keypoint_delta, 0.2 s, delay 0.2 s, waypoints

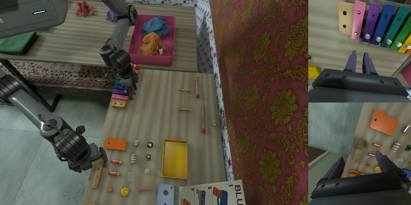R -247 713 181, 0 100 0, 91 0 41, 94. L -110 730 555, 15 99 -2, 15 0 99, 22. Base. Camera 1618, 0 84 55, 100 0 0

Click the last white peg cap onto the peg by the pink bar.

R500499500 L582500469496500502496500502 B500500500
